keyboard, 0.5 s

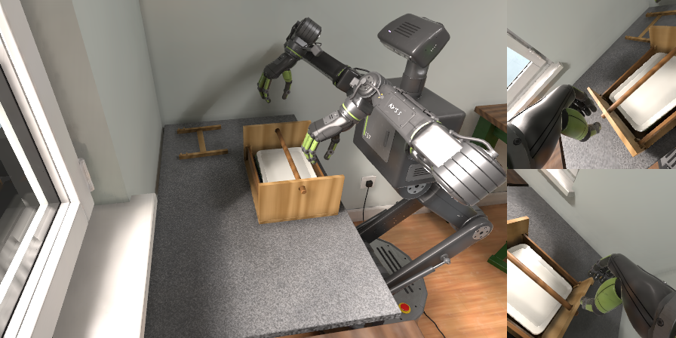R 70 488 1072, -1 100 0, -95 0 -32, 42, tips 15 18 124, 21 75 125, 4 75 125, -12 76 121, -28 77 109. L 174 528 786, 0 100 0, 100 0 -3, 21, tips 15 -29 125, 21 -65 125, 4 -64 125, -12 -65 121, -27 -67 109. Base. Camera 763, -1 59 81, 100 1 0

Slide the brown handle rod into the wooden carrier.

esc
